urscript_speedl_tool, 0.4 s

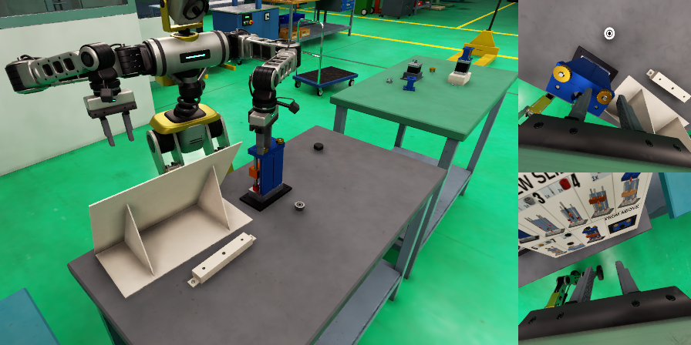R -367 410 792, 8 99 -11, -81 0 -59, 40. L 15 488 891, -1 100 0, -39 0 -92, 45. Base. Camera 703, 0 55 84, 100 0 0

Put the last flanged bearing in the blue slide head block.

speedl(in_tool([0.000, 0.000, 0.000, 0.00, 0.00, 0.00]), a=5) # right
rq_move(163) # right
speedl(in_tool([0.026, -0.036, -0.097, 0.00, 0.07, -0.75]), a=5) # left
rq_move(150) # left
set_base([0.000, 0.000, 0.000])
